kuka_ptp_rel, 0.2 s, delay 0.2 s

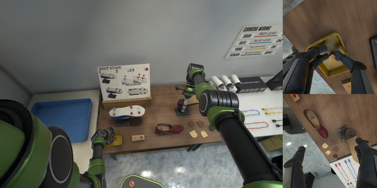R joints -9 62 12 6 -114 10, 672 -116 1090, 0 0 -100, 100 0 0, 126, tips 0 -75 146, 12 74 147, -12 74 147. L joints 32 -10 72 43 -39 109, 369 344 793, 0 0 -100, 98 -18 0, 15, tips 0 20 146, 12 -15 147, -12 -8 148. Torso joints 844. Base. Camera 106 22 1841, 58 17 -80, 28 -96 0

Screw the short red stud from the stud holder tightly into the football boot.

R: PTP_REL {A1 0.01, A2 -0.30, A3 0.63, A4 0.01, A5 -0.35, A6 0.03}
L: PTP_REL {A1 -0.68, A2 -2.44, A3 6.93, A4 -3.57, A5 -3.28, A6 4.81}
L: GRIP(19.8)
L: SET_middle({middle_x 0.0, middle_y -9.9, middle_z 0.1})
